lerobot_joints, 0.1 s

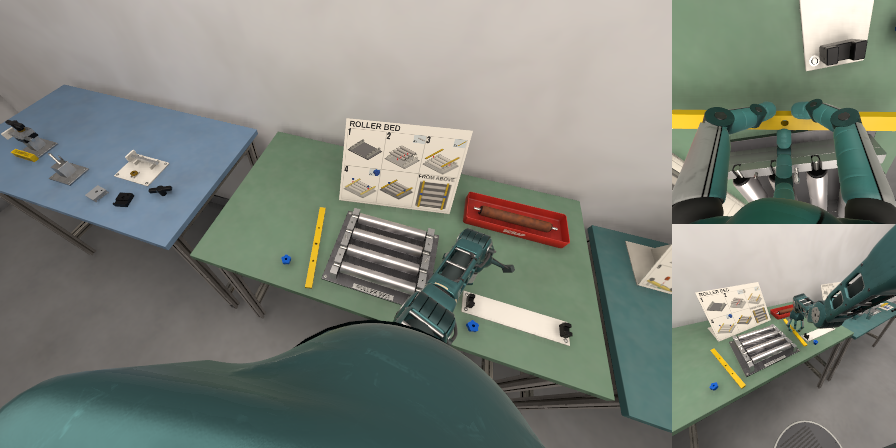R joints 19 32 53 -16 -48 -154, 580 -192 51, 0 2 -100, -79 62 1, 25, tips 0 -19 151, 16 9 150, -21 12 152. Torso joints 828. Base. Camera 97 26 861, 52 21 -83, 37 -93 0
{"j1.pos": 18.9, "j2.pos": 32.1, "j3.pos": 52.5, "j4.pos": -15.7, "j5.pos": -47.7, "j6.pos": -153.6, "grip.pos": 17, "thumb_x.pos": 0.0, "thumb_y.pos": -19.3, "thumb_z.pos": 150.8, "index_x.pos": 16.0, "index_y.pos": 9.2, "index_z.pos": 150.3, "middle_x.pos": -21.5, "middle_y.pos": 12.4, "middle_z.pos": 151.8, "t1.pos": 828.4, "forward.pos": 0.0, "left.pos": 0.0, "turn_left.pos": 0.0}

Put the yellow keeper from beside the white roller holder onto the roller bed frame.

{"j1.pos": 16.4, "j2.pos": 28.9, "j3.pos": 63.4, "j4.pos": -13.8, "j5.pos": -55.0, "j6.pos": -156.8, "grip.pos": 7, "thumb_x.pos": 0.0, "thumb_y.pos": -15.5, "thumb_z.pos": 149.3, "index_x.pos": 9.9, "index_y.pos": 5.8, "index_z.pos": 147.4, "middle_x.pos": -11.1, "middle_y.pos": 6.8, "middle_z.pos": 147.6, "t1.pos": 828.4, "forward.pos": 0.1, "left.pos": 0.0, "turn_left.pos": 0.0}
